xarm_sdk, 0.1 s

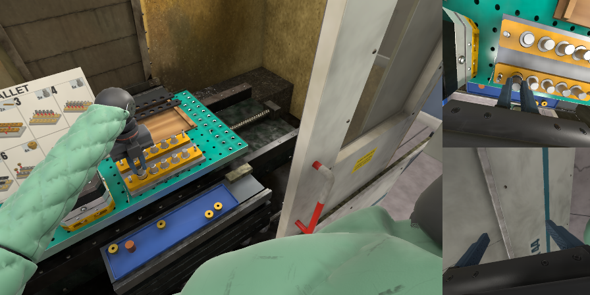R 240 -275 725, 81 8 -58, -57 -10 -81, 110. L 693 355 1020, 0 0 -100, 8 -100 0, 16. Base. Camera 135 370 1568, 64 -32 -70, -49 -87 -4
right.set_servo_cartesian([239.6, -274.9, 724.6, -125.4, -1.9, -82.9])
right.set_gripper_position(850)
left.set_servo_cartesian([692.8, 354.6, 1020.1, -179.9, 0.1, 4.8])
left.set_gripper_position(126)
base.move(0.0, 0.0, 0.0)

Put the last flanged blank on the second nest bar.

right.set_servo_cartesian([239.5, -275.0, 724.5, -125.4, -1.8, -82.9])
left.set_servo_cartesian([692.9, 354.5, 1012.6, -179.9, 0.0, 4.8])
left.set_gripper_position(3)
